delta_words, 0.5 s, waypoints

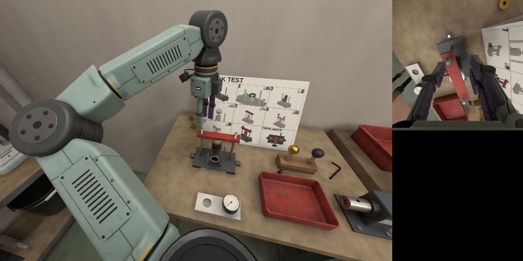R 27 280 389, 1 100 0, 50 0 87, 43. Base. Head 11 41. Camera 484, 0 66 75, 100 0 0

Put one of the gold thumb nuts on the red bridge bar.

R left 74 down 18 away 69 cw 35 B500500500
